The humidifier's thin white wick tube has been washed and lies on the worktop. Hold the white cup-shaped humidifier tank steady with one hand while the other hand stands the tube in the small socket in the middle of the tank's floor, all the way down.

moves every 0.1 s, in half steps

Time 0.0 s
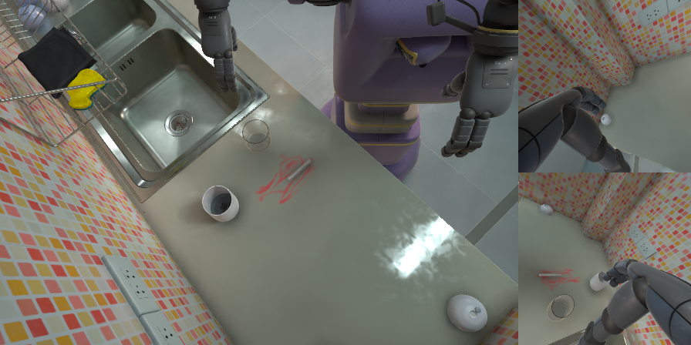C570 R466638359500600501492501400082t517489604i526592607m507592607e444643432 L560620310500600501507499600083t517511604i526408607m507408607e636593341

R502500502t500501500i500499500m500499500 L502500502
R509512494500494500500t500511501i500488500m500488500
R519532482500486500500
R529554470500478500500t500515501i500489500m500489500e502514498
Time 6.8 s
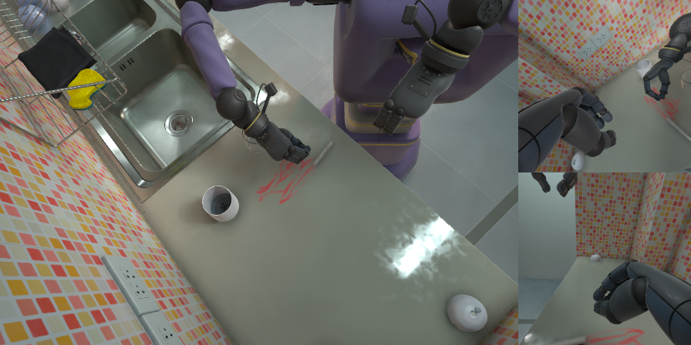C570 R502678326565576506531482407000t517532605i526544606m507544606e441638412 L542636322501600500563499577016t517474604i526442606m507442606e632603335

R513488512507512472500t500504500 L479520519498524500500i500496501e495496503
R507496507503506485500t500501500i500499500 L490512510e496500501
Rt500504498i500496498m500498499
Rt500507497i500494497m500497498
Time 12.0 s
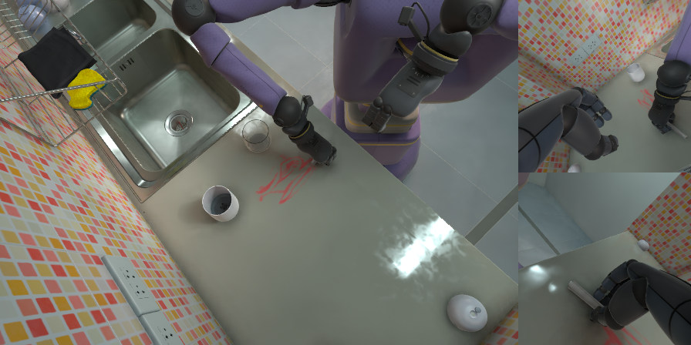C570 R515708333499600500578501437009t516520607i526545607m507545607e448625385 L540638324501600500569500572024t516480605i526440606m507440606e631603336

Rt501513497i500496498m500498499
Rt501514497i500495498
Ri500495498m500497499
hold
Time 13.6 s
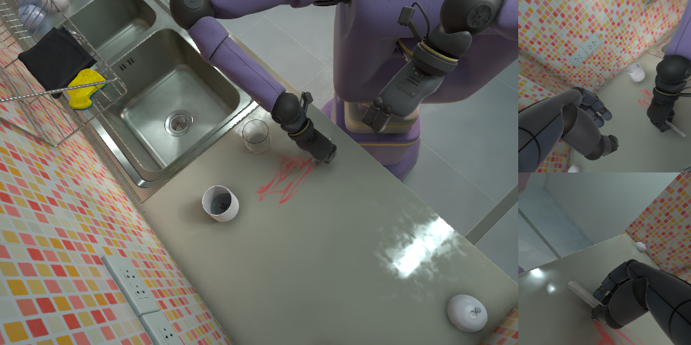C570 R514704333500600500578500437006t516522606i526544607m507544607e447623387 L540638324501600500569500572024t516480605i526440606m507440606e631602336

R501478504
R503486504
hold
hold
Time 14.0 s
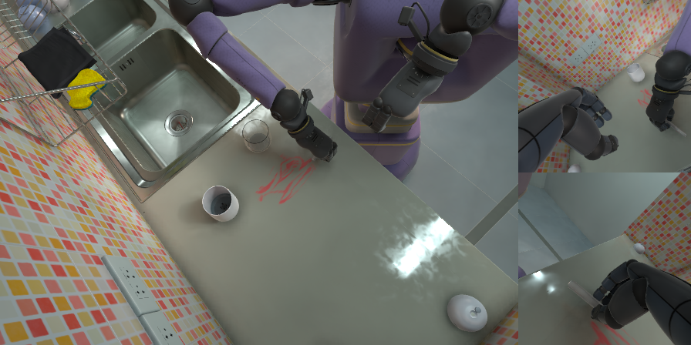C570 R514701333500600500578500437006t516522606i526544607m507544607e447621388 L540638324501600500569500572024t516480605i526440606m507440606e631602336

hold
R500484500500502500500 L500502502500502500500
R500466500502502498500 L498504502e499492504
R500458500502506491500 L496504503500504500500e497488507
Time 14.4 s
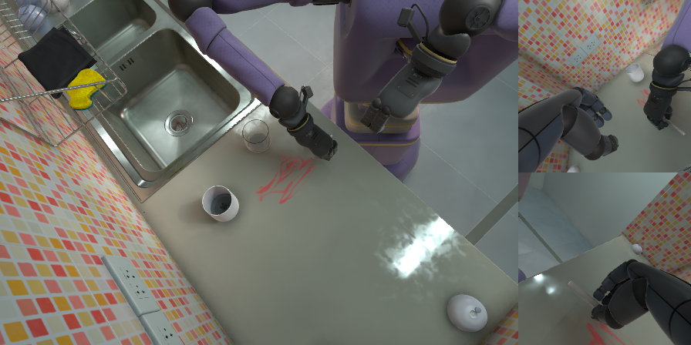C570 R514697332502600501577499436006t516522606i526544607m507544607e447621390 L539638324501600500570500571024t516480605i526440606m507440606e631602336

R500460500503512483500 L496504503e499490506
R500466498501516477500 L495506503500504500500e498498502
R500472498503518473500 L495506503500506500500e498504498
R500474498504520471500 L494508501500508500500
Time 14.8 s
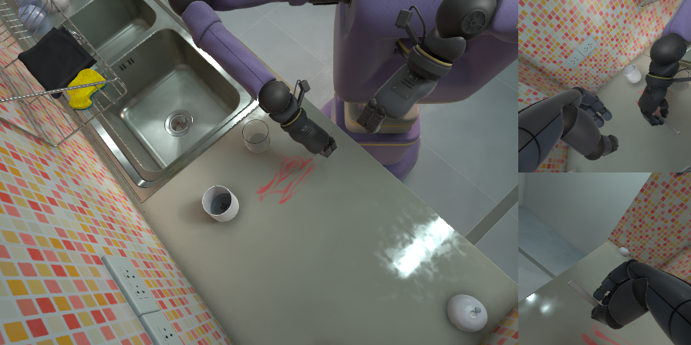C570 R514690332520598501567487427006t516522606i526544607m507544607e444625398 L538639324501600500573499568024t516480605i526440606m507440606e631601337

R500476498504522471500 L494508501498508500500
R498478498504520471500 L492510502498506500500
R498476498504520471500 L493510504500506500500
R500476498504520471500 L493510504500508502500
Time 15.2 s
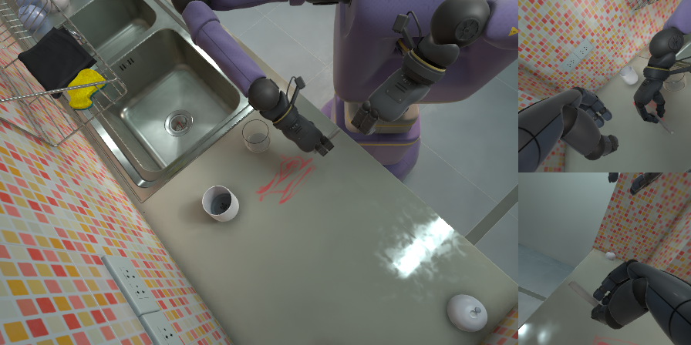C570 R514684331541591500551477417006t516522606i526544607m507544607e442633406 L536641324501600499576500564024t516480605i526440606m507440606e629603336

R502476500504520471500 L491510504500510502500
R500476500504522471500 L490512502500510500500
R500478500504522469500 L488512502500510500500
R500480498504520469500 L488512502500512500500
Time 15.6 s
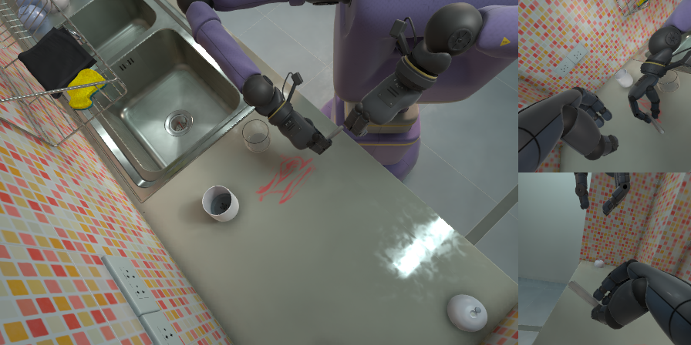C570 R515679330560579495531470410006t516522606i526544607m507544607e441640414 L533644324500600499581500558024t516480605i526440606m507440606e628605335

R502482498504520471500 L488512502500512500500
R502488498504520471500 L488514502500512500500
R502494500504520471500 L488514502500512500500
R502498498504522471500 L488514502500512500500
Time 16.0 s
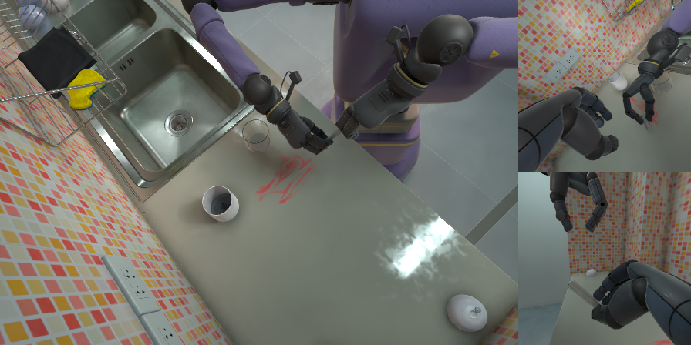C570 R515676329575565486510469405006t516522606i526544607m507544607e442646419 L530646324500600500586500551024t516480605i526440606m507440606e626609334

R504502497504522471500 L488512502500510500500
R504502497504520471500 L488512502500510500500
R504502497504520471500 L488512502500512502500
R504502497504520471500 L488512502500510502500
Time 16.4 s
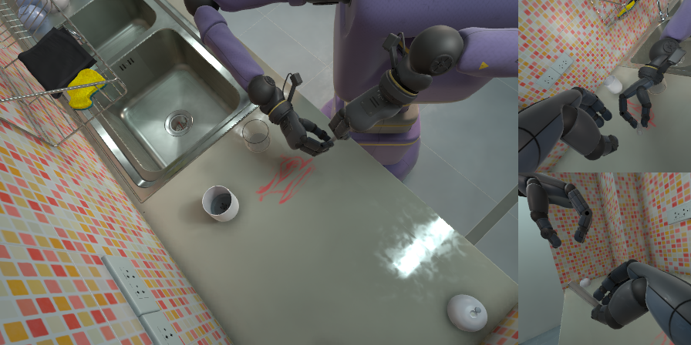C570 R516676328585547476488472405006t516522606i526544607m507544607e443649421 L527649324500600500590500543024t516480605i526440606m507440606e623612334

R504502497504520471500 L490512502500510500500
R504500497502522471500e506526507 L489512504500510500500
R504502497504522469500e507530505 L488512502500508500500
R504502497504520469500 L490512502500508500500
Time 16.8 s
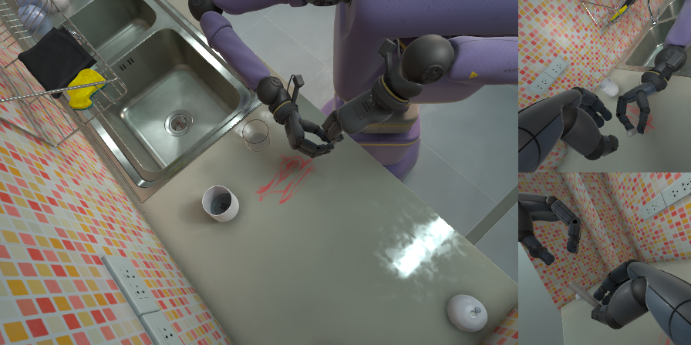C570 R516676326589528463468480407006t516522606i526544607m507544607e444654422 L524652325500600500593500537024t516480605i526440606m507440606e621615334

R504502497504520471500t500511498i500493497 L490512502500508500500
R505502497505520473500 L490512502498506500500
R506502499505520473500 L491512504498506500500
R504502499503518473500 L490510502500506500500
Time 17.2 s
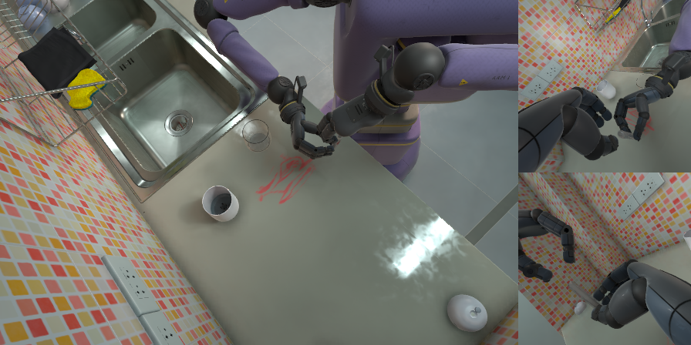C570 R517676325586511451451492413006t516522607i526544607m507544607e445660422 L522654325500600500595500532024t516480605i526440606m507440606e619617334

R504502499501516477500 L492508502
R504502499502514481500 L493508504500502500500
R504500499503510487500 L495508503500502500500
R504500501501504494500
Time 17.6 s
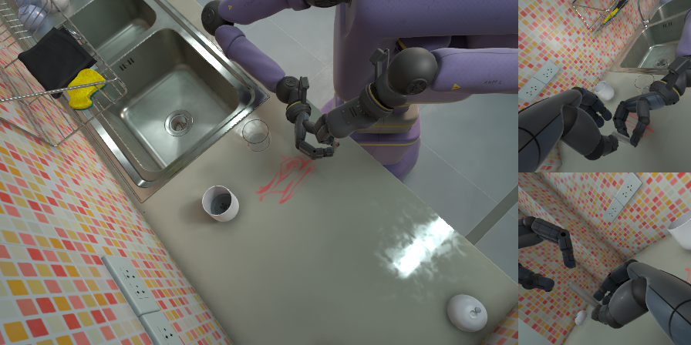C570 R517676324582501443443500418006t516522607i526544607m507544607e448667423 L520656325500600500595500531024t516480605i526440606m507440606e616619334

R502500502
L502500502
R500500502500500500500
hold
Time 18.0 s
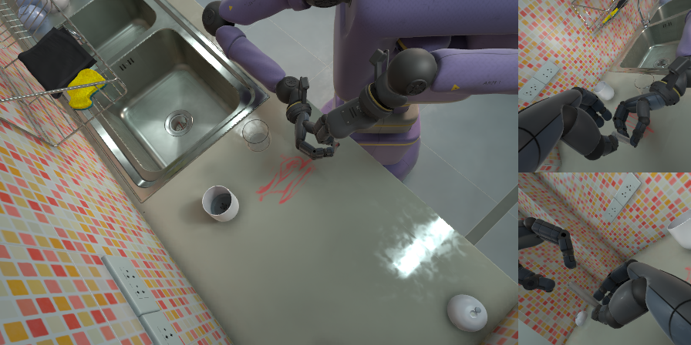C570 R517676324582500443443500418006t516522607i526544607m507544607e448668423 L520656325500600500595500531024t516480605i526440606m507440606e616619335

hold
hold
R503500504 L503500504
hold
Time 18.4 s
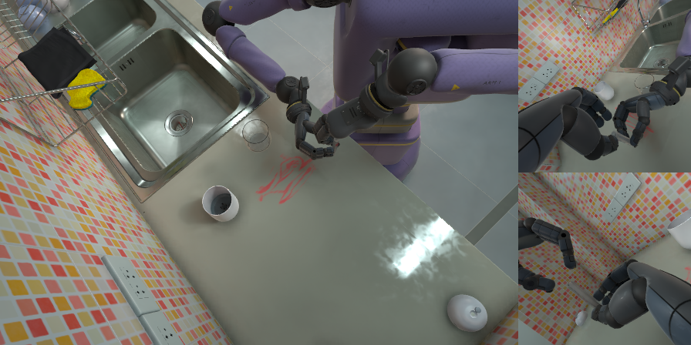C570 R517676324582500443443500418006t516522607i526544607m507544607e448668423 L520656325500600500595500531024t516480605i526440606m507440606e616619334

hold
hold
L504516501498502502500e507502496
L507532503
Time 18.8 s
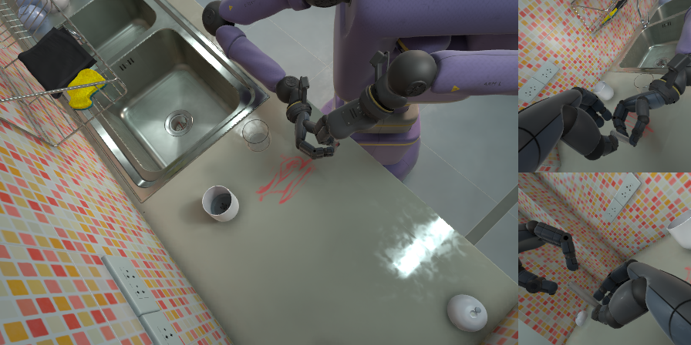C570 R517676324582500443443500418006t516522607i526544607m507544607e448668423 L521658325500600500595501530024t516480605i526440606m507440606e617619334

L506536501500500502500
L502530502
L502518502
hold
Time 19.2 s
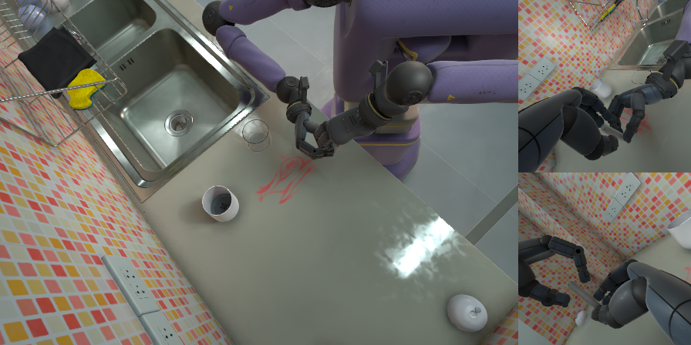C570 R517676324582500443443500418006t516522607i526544607m507544607e448668423 L521663325499600500595501530024t516480605i526440606m507440606e618622333

hold
hold
Lt500496500i500504500m500504500
hold
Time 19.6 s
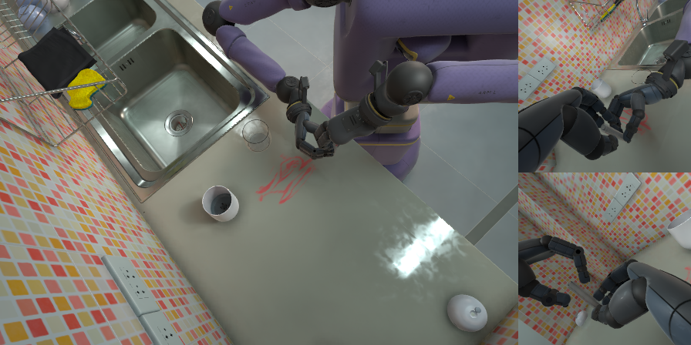C570 R517676324582500443443500418006t516522607i526544607m507544607e448668423 L521663325499600500595501530021t516478605i526441606m507441606e618622333

Lt500496500i500504500m500504500
Lt500497500i500504500m500504500
Lt500497500i500504500m500504500
Li500504500m500504500
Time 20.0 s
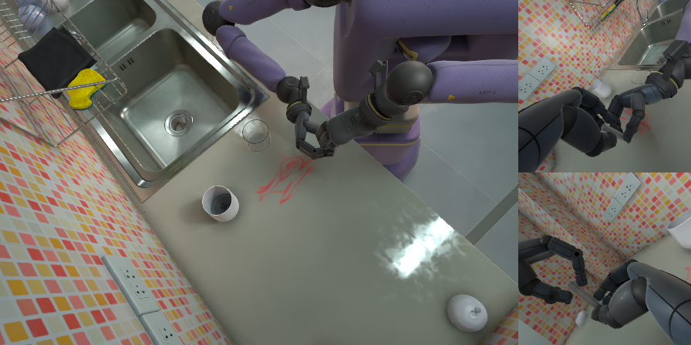C570 R517676324582500443443500418006t516522607i526544607m507544607e448668423 L521663325499600500595501530013t517474605i526446606m507446606e618622333

Lt500497500i500504500m500504500
Lt500497500i500504500m500504500
Lt500497500i500504500m500504500
Lt500496500i500504500m500504500
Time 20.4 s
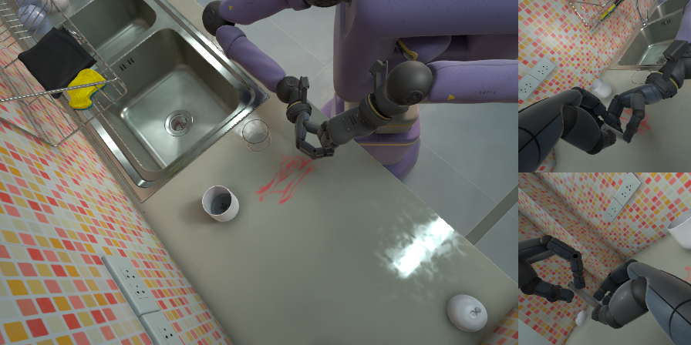C570 R517676324582500443443500418006t516522607i526544607m507544607e448668423 L521663325499600500595501530006t517472605i526450606m507450606e618622333

Lt500501500i500505500m500499500
Li500505500
Lt500496499i500503499m500501499
Rt502512497i500494497 Lt501488497i500506497m500503499
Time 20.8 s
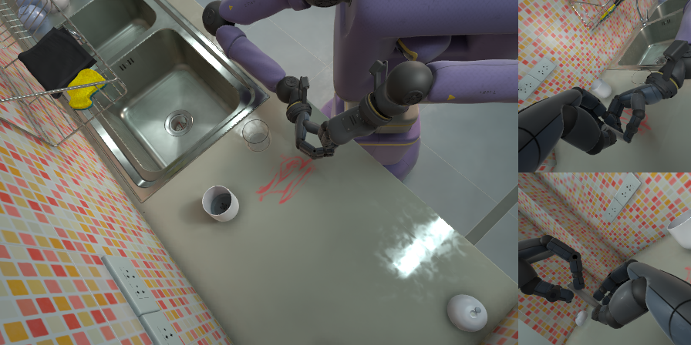C570 R517676324582500443443500418006t516522607i526544607m507544607e448668423 L521663325499600500595501530005t517472605i526452607m507452607e618622333

Lt501483495i500510495m500505498
Li500510495m500505498
Lt500491497i500508496m500504498
hold
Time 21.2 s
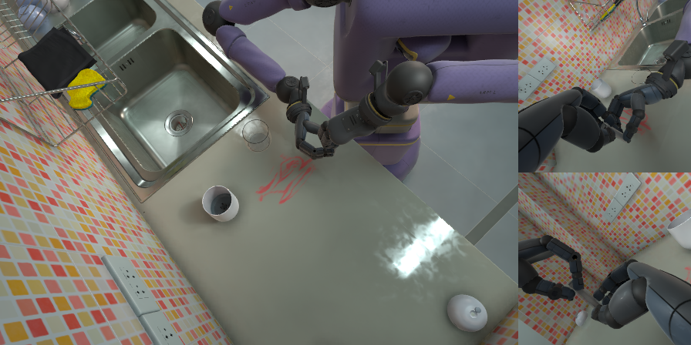C570 R517676324582500443443500418006t516522606i526544607m507544607e448668424 L521663325499600500595501530001t517469605i526452606m507452606e618622333

hold
Rt501508498i500498498m500500499 Li500507497
Rt500493501i500517502m500519502
Rt500468498i500544499m500545499
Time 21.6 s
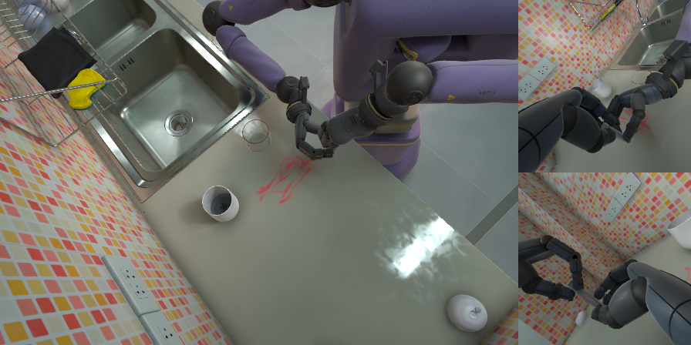C570 R517676324582500443443500418016t516521607i526553608m507553608e448668424 L521663325499600500595501530002t517470605i526453606m507452606e618622333

Rt501454491i500561489m500561489
Rt499455484i500552483m500552483
hold
Rt501486490
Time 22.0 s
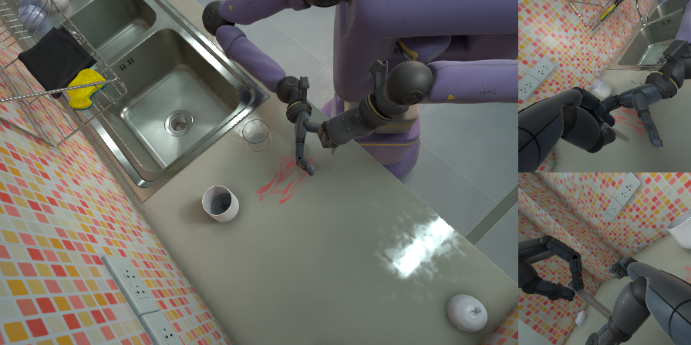C570 R517676324582500443443500418082t516474595i526611594m507611594e448668423 L521663325499600500595501530002t517470605i526453606m507452606e618622333

hold
hold
R482494512t500499498 L507494505
R466486523 L512488508
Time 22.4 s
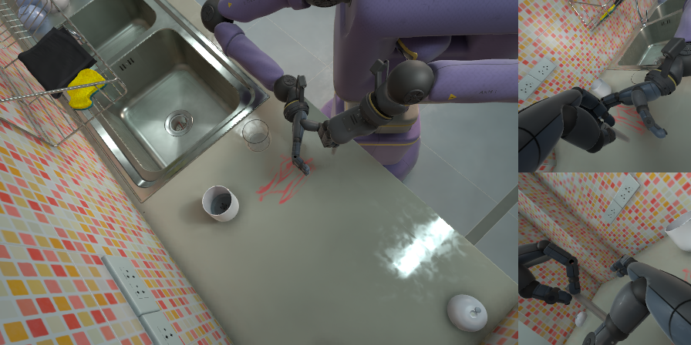C570 R515675326582501443443500418082t517469591i526613592m507613592e448666425 L522662325499600500595501530002t517470605i526453606m507452606e619622333

R455486521500502502500 L517484511
R443488510502504502500e504482550 L517484511
R429490500503506504500e513496553 L517482513
R417496484505510505500e506492531 L521478514
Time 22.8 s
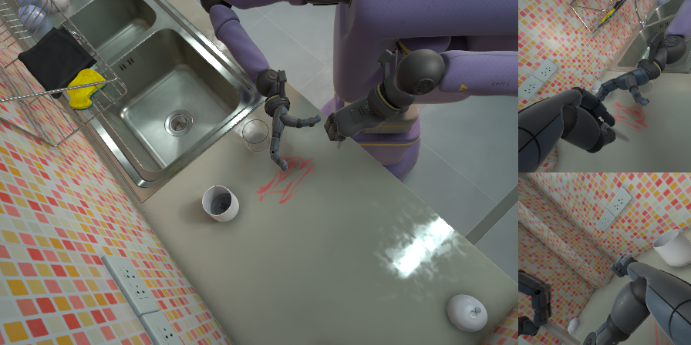C570 R501673327580504440440501420082t517469590i526613592m507613592e448661435 L525659327499600500595501530002t517470605i526453606m507452606e622619332

R409500465506512507500 L524472516
R405504454506512509500 L528470517
R403504452508514509500 L528468519
R403504454508514509500 L529468521e525474501
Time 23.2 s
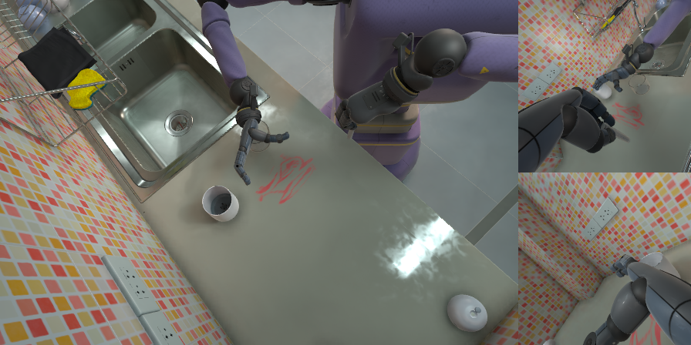C570 R480674317574512434433501426082t517469590i526613592m507613592e447657434 L530652331499600500595501530002t517470605i526453606m507452606e627615332

R403504456508514511500 L526472519e524466505
R405504456508514511500 L524474516e522458510
R407506456508514509500 L522476516e524468507
R414504458506512507500 L521480514e521480504
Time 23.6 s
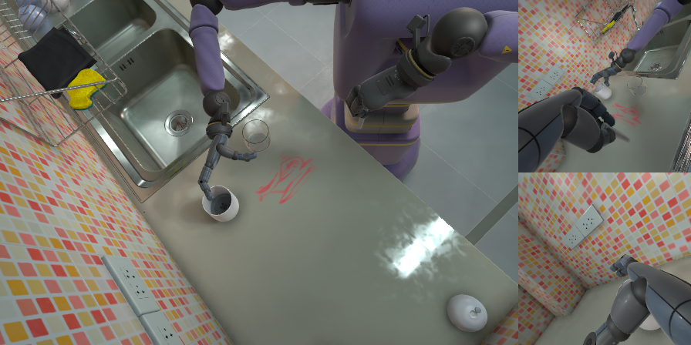C570 R459675307566521428426501433082t517469590i526613592m507613592e444653427 L535647334499600500595501530002t517470605i526453606m507452606e632608333

R423502463506510507500 L518482511
R439504472506510507500 L515484511
R455504481505508505500 L512488510
R476502491 L509492506
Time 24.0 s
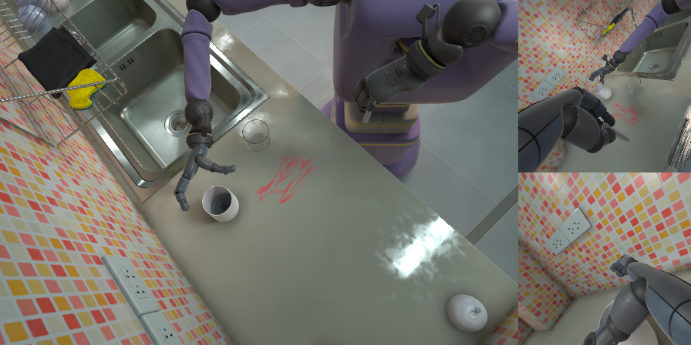C570 R446676301561526425422500437082t517469590i526613592m507613592e443652421 L538643336499600500595501530002t517470605i526453606m507452606e635605334

R491500498500502502500
R500500502
hold
hold
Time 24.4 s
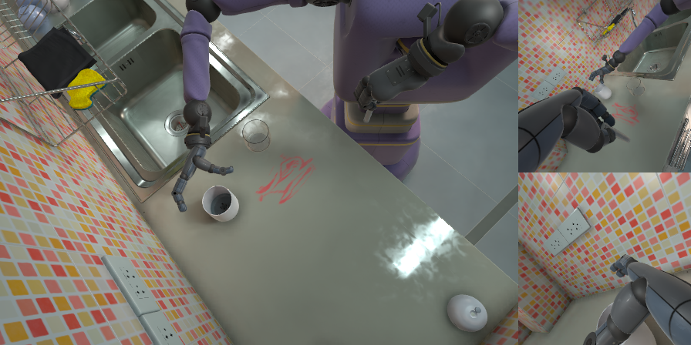C570 R446676301561526425422500437082t517469590i526613592m507613592e443651420 L538643336499600500595501530002t517470605i526453606m507452606e635605334

hold
hold
hold
R504500501
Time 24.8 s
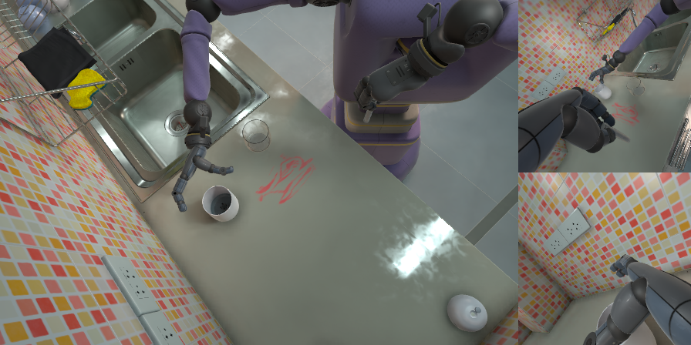C570 R446676301561526425422500437082t517469590i526613592m507613592e443651420 L538643335499600500595501530002t517470605i526453606m507452606e635605334

hold
hold
hold
R501518504t500505505i500489508m500489508
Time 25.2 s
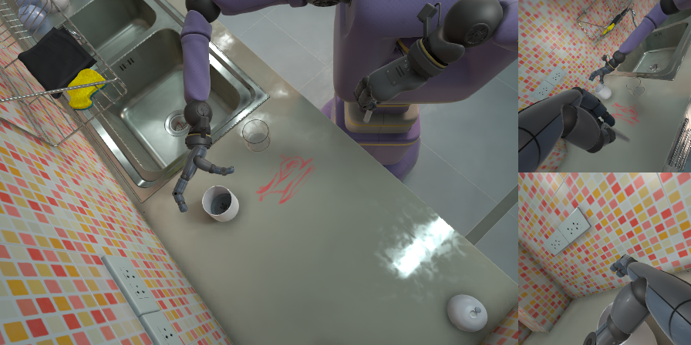C570 R446677301561526425422500437082t517469590i526613592m507613592e443651420 L538643336499600500595501530002t517470605i526453606m507452606e635605334

R501540504t500511509i500488509m500488509
R501554504i500489509m500489509
R503560504t500508506i500496503m500496503
R503560504t500501502m500501500
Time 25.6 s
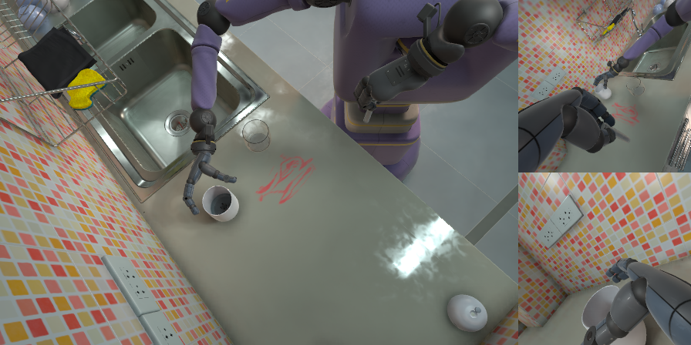C570 R446689301561526425422500437082t517480599i526601601m507601601e446664421 L538643336499600500595501530002t517470605i526453606m507452606e635605334

R503554504t500498498i500497501m500499500
R503544504t500498499i500499501m500499501
R503532504t500501500
R502516502t500501501i500499501
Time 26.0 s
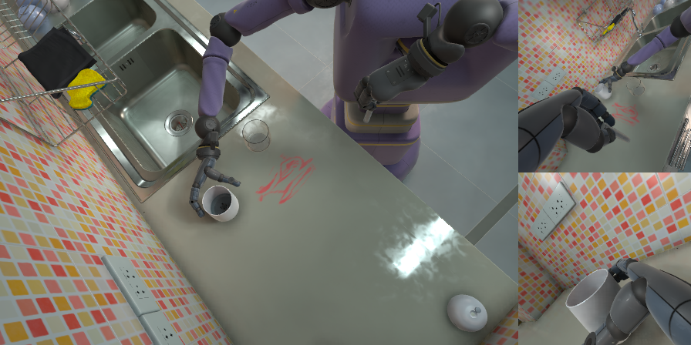C570 R447698301561526425422500437082t517479599i526600602m507600602e452675420 L538643335499600500595501530002t517470605i526453606m507452606e635605334

R502504502t500504502i500495502m500497501 Lt499490497m500503499
Rt500501501i500499500m500499500
hold
Ri500502499m500502499
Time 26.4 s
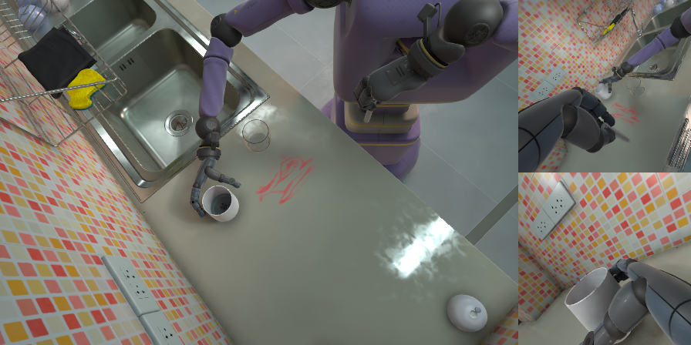C570 R447698301561526425422500437082t517481600i526599602m507599602e452676420 L538643335499600500595501530002t517469605i526452606m507452606e635605334

hold
R498498502
hold
hold
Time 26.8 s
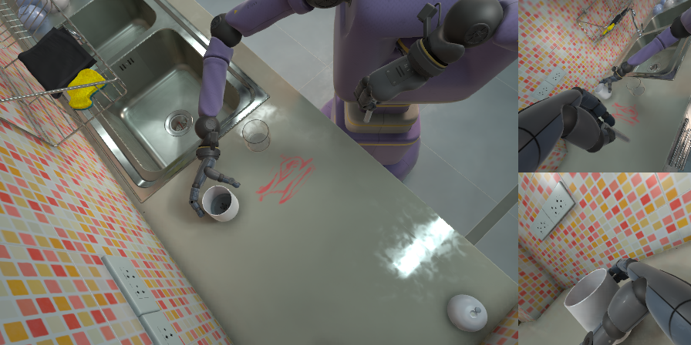C570 R446698301561526425422500437082t517481600i526600602m507600602e452676420 L538643335499600500595501530002t517469605i526452606m507452606e635605334

hold
Rt500506503i500495503m500495503
hold
Ri500495503m500495503
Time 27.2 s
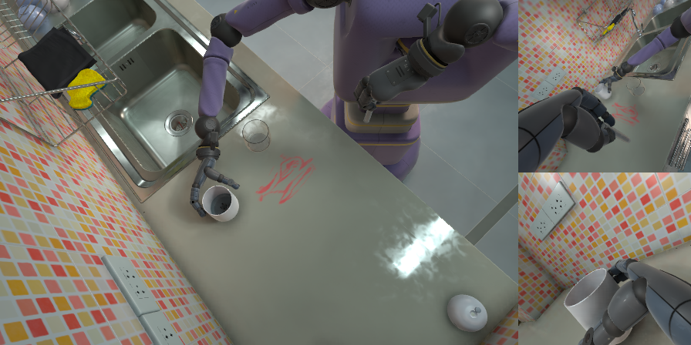C570 R446698301561526425422500437082t517485602i526596604m507596604e452676420 L538643336499600500595501530002t517469605i526452606m507452606e635605334

Rt500507503i500495503m500495503
Ri500495502m500495502
Rt500505502i500495501m500495501
Rt500504501i500495500m500495500
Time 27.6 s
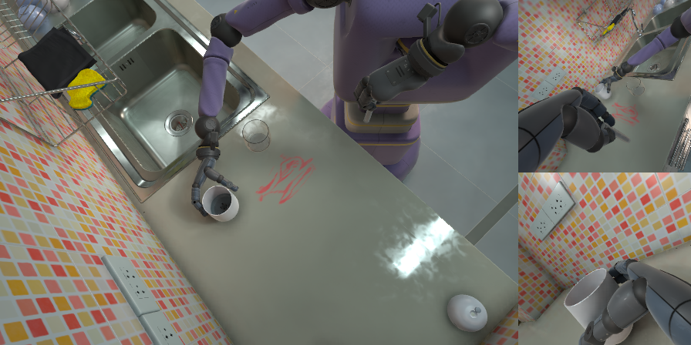C570 R446698301561526425422500437082t517491605i526590606m507590606e452676420 L538643336499600500595501530002t517469605i526452606m507452606e635605334

Rt500503501i500495500m500495500
Rt500506500i500494500m500494500
Rt500506500i500494500m500494500
Rt500501500i500499500m500499500
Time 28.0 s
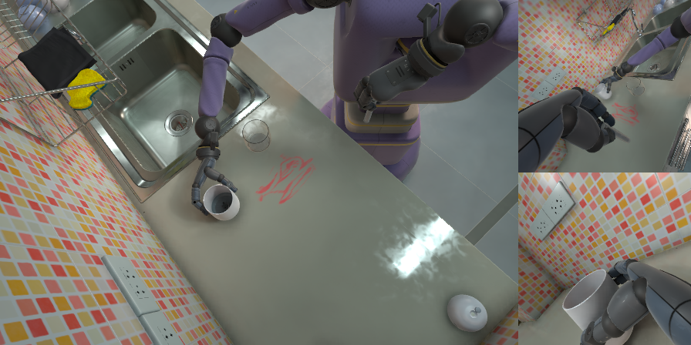C570 R446698301561526425422500437076t516494605i526586606m507586606e452676420 L538643335499600500595501530002t517469605i526452606m507452606e635605334

Rt500506502i500496501m500498501
Rt501513503i500492501m500496501
Rt501516503i500490501m500495501
Ri500490501
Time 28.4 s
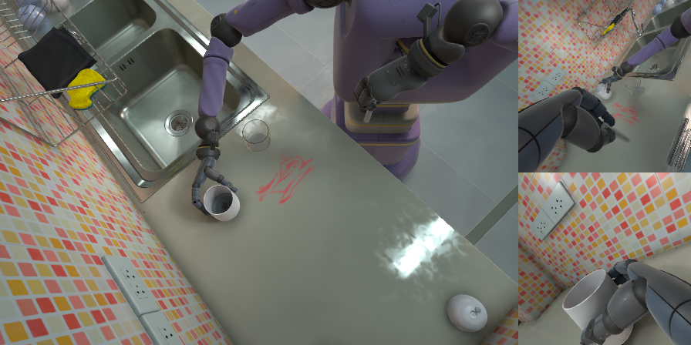C570 R446698301561526425422500437075t517495606i526586607m507586607e452676420 L538643336499600500595501530002t517469605i526452606m507452606e635605334

Rt500515502i500489501m500494501
hold
hold
R502484502
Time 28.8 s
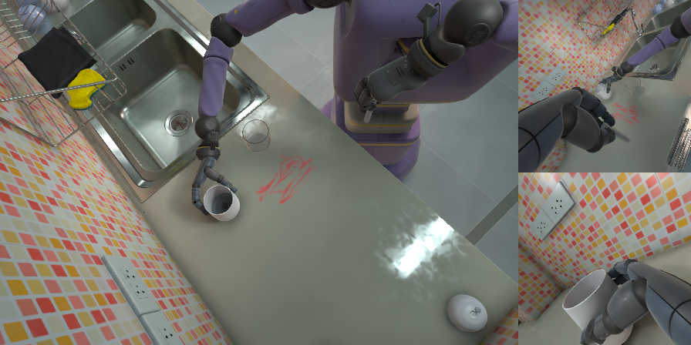C570 R447697301561526425422500437075t516495606i526586607m507586607e452676420 L538643335499600500595501530002t517469605i526452606m507452606e635605334

R502466502
R502446502
R505438505
R518438509500498500500
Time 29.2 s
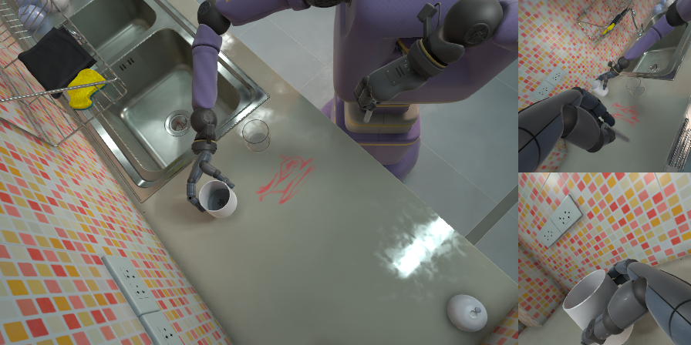C570 R447686302561526425422500437075t516496606i526586607m507586607e446664421 L538643335499600500595501530002t517469605i526452606m507452606e635605334

R531446510500496500500
R548456513500494500500
R568470521500490500500e492458512
R585486528500488500500e497476515
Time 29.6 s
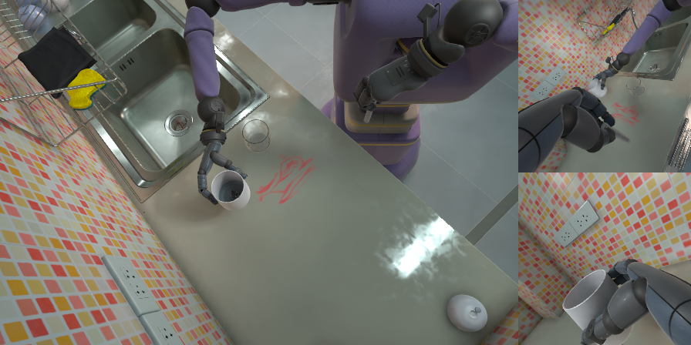C570 R458678305565526428426500433075t516496606i526586607m507586607e443650422 L538643335499600500595501530002t517469605i526452606m507452606e635605334

R590494533498490500500e498482513
R592498532498488500500
R592500532500488498500
R592500532500488498500
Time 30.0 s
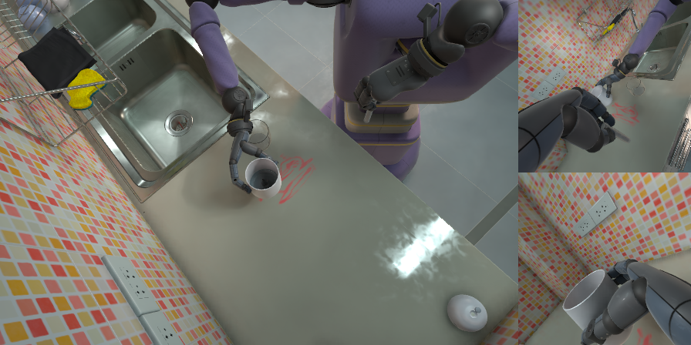C570 R478678312570526434431500427075t516496606i526586607m507586607e443647424 L538643335499600500595501530002t517469605i526452606m507452606e635605334

R592500532500488500500t502514502
R592500532500488500500e498498492
R592500532500488500500e499504486
R590504531500488500500 L498504500
